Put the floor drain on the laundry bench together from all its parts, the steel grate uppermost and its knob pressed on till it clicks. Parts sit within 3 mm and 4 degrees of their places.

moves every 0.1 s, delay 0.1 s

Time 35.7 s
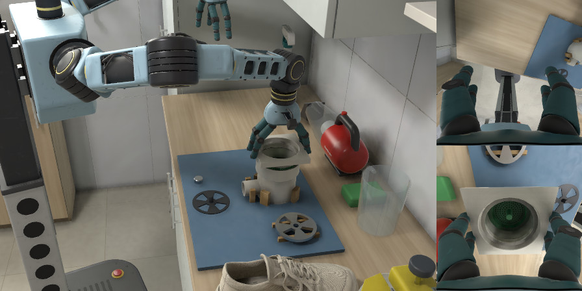C532 R535664504500600500401500485112t519432629i519569629m481569629r481432629e475589461 L494616591500600500542500409112t519566631i519434631m481434631r481566631e432588627

R498505500
R498508500
R498509501
R498508501
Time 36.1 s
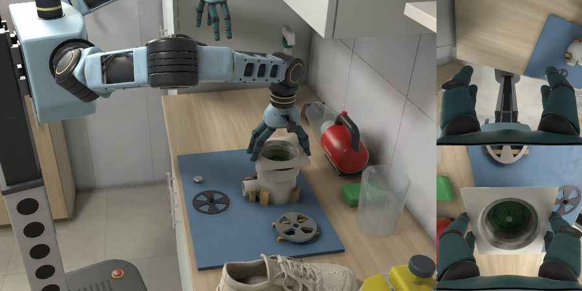C532 R535666504500600500401500484112t519432629i519569629m481569629r481432629e475590461 L494616591500600500542500409112t519566631i519434631m481434631r481566631e432588627

R498506501
hold
hold
hold
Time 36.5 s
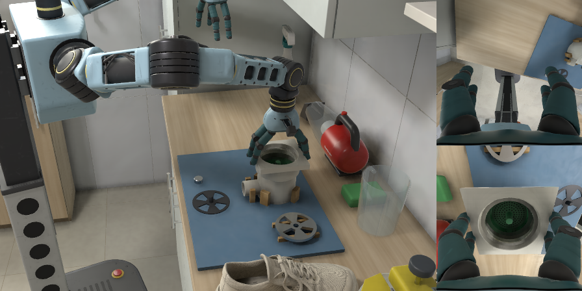C532 R535668504500600500401500484112t519432629i519569629m481569629r481432629e475590461 L494616591500600500542500409112t519566631i519434631m481434631r481566631e432588627

R499499500t500512504i500483505m500482505r500517505
Rt500504501i500494502m500494502r500506502
Rt500499500i500501499m500501499r500499500
Rt500497499i500503498m500503498r500497499
Rt500495498i500504497m500504497r500495498
Rt500491495i500510494m500510494r500491495
Rt500494496i500507496m500507496r500494496
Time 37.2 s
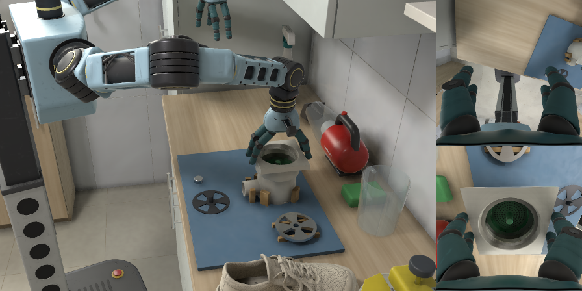C532 R535668504500600500401500484112t519427627i519574626m481574626r481427628e475590461 L494616591500600500542500409112t519566631i519434631m481434631r481566631e432588627

Rt500498499i500501500m500501500r500498498
Rt500501501i500497502m500497502r500501500
R498496501t500502501
R498491501
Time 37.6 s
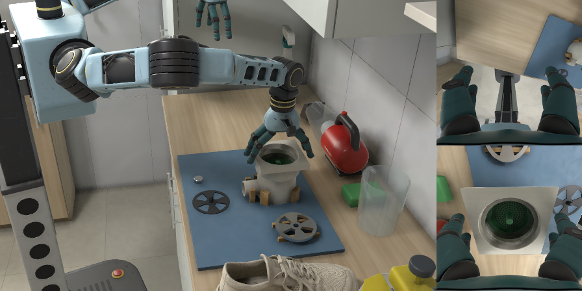C532 R535668504500600500401500484112t519423625i519577624m481577624r481424625e475590461 L494616591500600500542500409112t519566631i519434631m481434631r481566631e432588627

R498486501i500499501m500499501
R498484500
R498486500
R498490500
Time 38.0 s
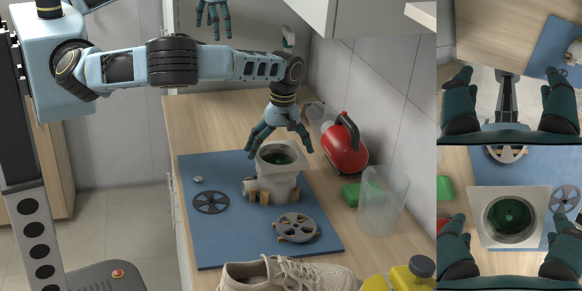C532 R535664504500600500401500484112t519425625i519576625m481576625r481424625e475589461 L494616591500600500542500409112t519566631i519434631m481434631r481566631e432588627

hold
hold
hold
R492495498t500505503i500494504m500494504r500505503
R484491495501500500500t500511506i500488506m500488506r500511507
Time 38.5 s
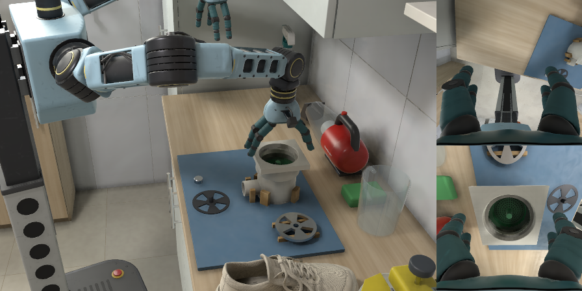C532 R535663504500600500401500484112t519425625i519575626m481575626r481424625e474588460 L494616591500600500542500409112t519566631i519434631m481434631r481566631e432588627

R468489488503500501500t500511505i500487505m500487505r500511506
R453491481504500501500t500510503i500488503m500488503r500511504e469525455
R441494477505500502500t500513501i500488501m500488501r500512501e460548447
R436498477506500502500t500513500i500488500m500488500r500512500e456581452
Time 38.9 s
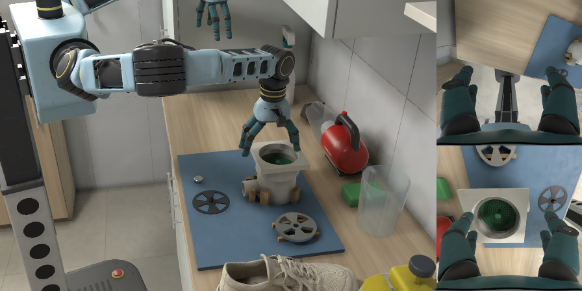C532 R527660500500600503401501484110t519437631i519563631m481563631r481435631e467591451 L495616591500600500542500409112t519566631i519434631m481434631r481566631e432588627

R435505481506499502500t500511500i500489500m500489500r500511500e456603467
R436512486506499502500t500511500i500489500m500489500r500511500e455604486
R443526491504500503500t500512500i500489500m500489500r500511500e454575494
R452538498504501503500t500511500i500489500m500489500r500511500e456550498
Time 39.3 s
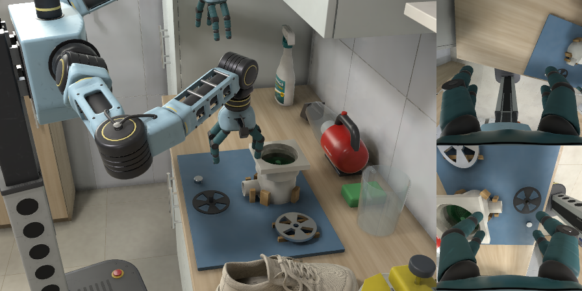C532 R505661493500599511401502483081t519452631i519549631m481549631r481449631e451625437 L494615590500600500542500409112t519566631i519434631m481434631r481566631e432588626

R467549508504500503500t500511500i500489500m500489500r500511500
R482553514505500502500t500512500i500489500m500489500r500511500
R492548514504500502500t500512500i500488500m500488500r500511500
R496539511503500501500t500512500i500488500m500488500r500512500
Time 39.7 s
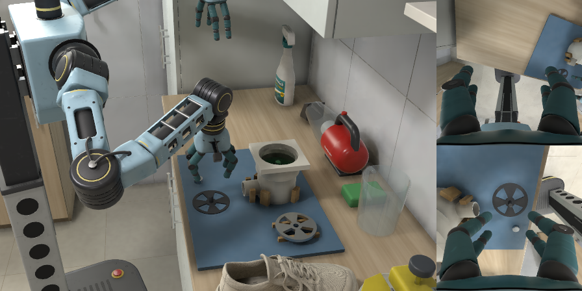C532 R493676495498599517401500484053t519467631i519536632m481536631r481462632e438639437 L494615591500600500542500409112t519566631i519434631m481434631r481566631e432588626

R497525507t500506500i500488500m500488500r500512500
R498513504502500500500t500506500i500494500m500494500r500513500
R498505502i500494500m500494500r500506500
Rt500502499i500497499m500498499r500502499
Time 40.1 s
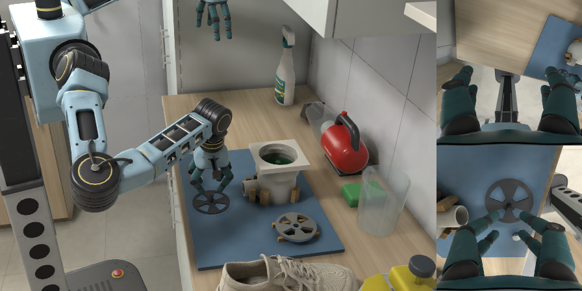C532 R492687498496598519401500484029t519478631i519523632m481523632r481476632e437640437 L495616591500600500542500409112t519566631i519434631m481434631r481566631e432588626

Rt500506498i500490497m500490497r500507497
Rt500501500i500498500m500498500r500503500
hold
Ri500502501m500502501r500499501
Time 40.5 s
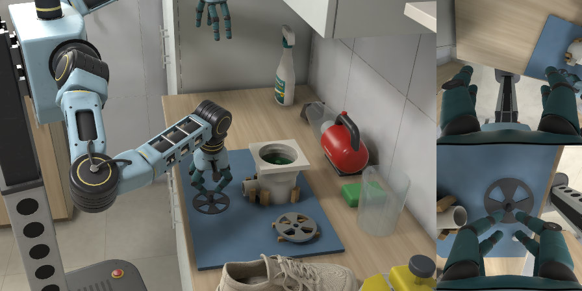C532 R492687498496598520401500484020t519482631i519518631m481518631r481482631e436641437 L494616591500600500542500409112t519566631i519434631m481434631r481566631e432588626

R499501500
R499505500
R499509500
R499512500
